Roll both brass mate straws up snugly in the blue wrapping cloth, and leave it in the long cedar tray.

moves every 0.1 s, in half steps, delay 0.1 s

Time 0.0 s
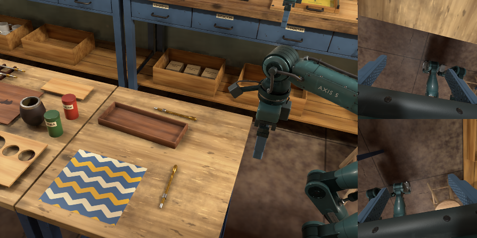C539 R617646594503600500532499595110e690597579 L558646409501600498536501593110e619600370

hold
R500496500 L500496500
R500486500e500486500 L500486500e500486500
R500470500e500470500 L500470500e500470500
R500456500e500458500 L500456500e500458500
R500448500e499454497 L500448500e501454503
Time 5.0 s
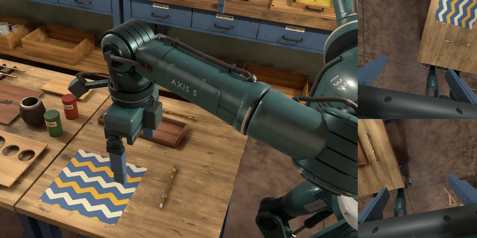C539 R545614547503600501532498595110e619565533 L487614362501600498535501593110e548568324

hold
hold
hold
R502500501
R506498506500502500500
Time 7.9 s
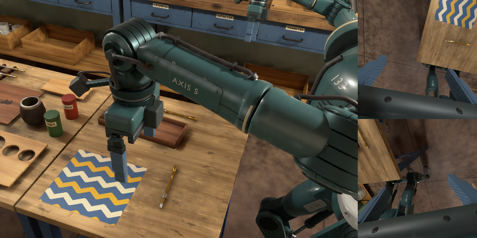C539 R573651557492593465535535587110e647620550 L487614362501600498535501593110e548568323

R395578438502480497500e398562492
R395566431505480496500e395550486
R394554424508478498500e395540479
R398542421513478499500e398528474
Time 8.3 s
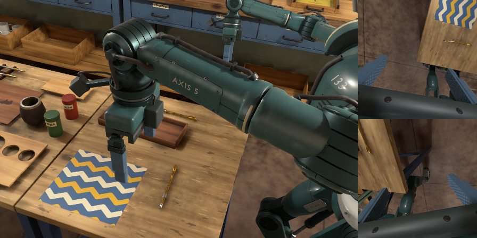C539 R552668544500594465523534591110e625634549 L487614362501600498535501593110e548568324

R400532418516476501500e399518469
R404520416518476502500e402510464
R409512416519478503500e406502457
R415502420521484504500e413494454
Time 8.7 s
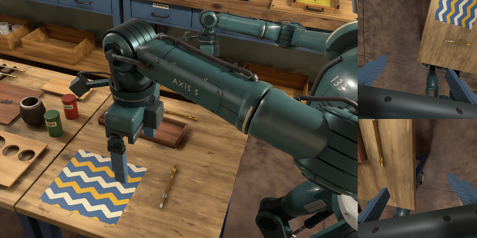C539 R531675526506597476506524597110e603638542 L487614362501600498535501593110e548568324

R422498422524492503500e417486455
R429496429522504502500e426482456
R438494442519518503500e437478460
R454494461515528502500e455478469
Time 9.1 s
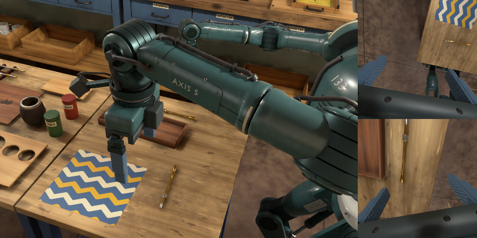C539 R515676509506600492500508600110e586636533 L487614362501600498535501593110e548568324

R470496476509532501500e472484480
R480498487504530500500e484488488
R485500493503526502500e490490494
R489500495503524502500e493492496
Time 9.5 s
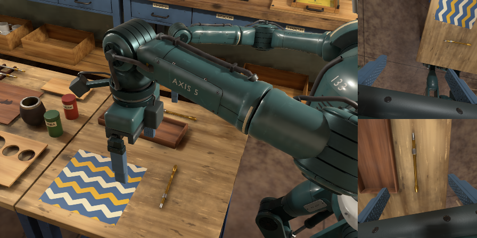C539 R507676503504600499521500598110e578632527 L487614362501600498535501593110e548568324

R492500497502518501500e495494497
R494500498502514501500e495496497
R496500500500508500500e497496498
R498500499500504500500
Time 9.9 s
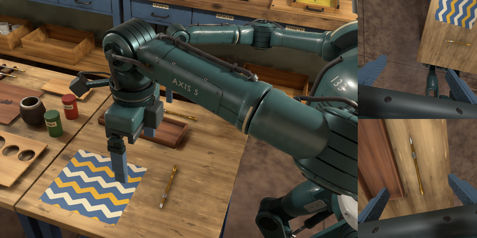C539 R504676502503600500535498594110e577630527 L487614362501600498536501593110e548568324

hold
hold
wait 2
L500502493502496501500
L498506480502490501500
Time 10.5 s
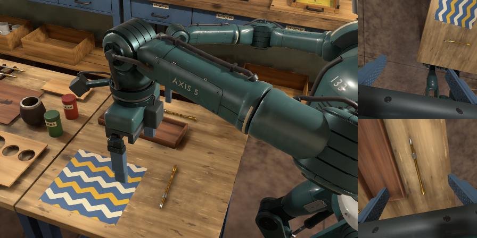C539 R504676502503600500536498593110e577630526 L487614362501600498535501593110e548568324

L497510467503484502500
L497516456505478503500
L500522448506472506500e524516458
L501530442508466505500e529522454
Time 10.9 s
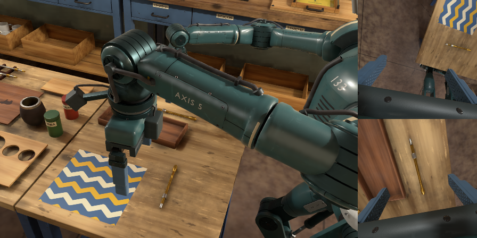C539 R504676502503600500536499593110e577630526 L487616356499600501525499597110e550571319

L502538437511462505500e529532450
L503552436513460501500e531546447
L507562440515458502500e533556445
L509574452519456500500e533568445
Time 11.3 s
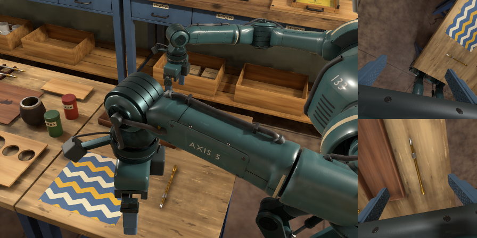C539 R504676502503600500536499593110e577630526 L487624344495600508499492600110e556577309

L510582466523454498500e529578450
L511592479524454496500e526588455
L512600496524454492500e521598463
L512598515525454487500e513602475
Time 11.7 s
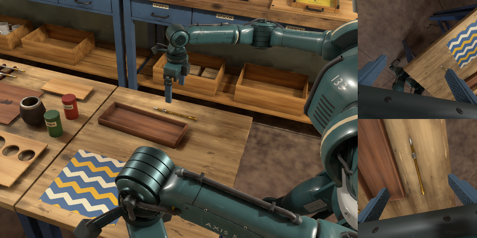C539 R504676502503600500536499593110e577630526 L490642337491597521466477591110e563594298

L511598535524456484500e501606487
L509592553522460481500e491604499
L510590570519464477500e477600514
L511586587514466471500e464598527
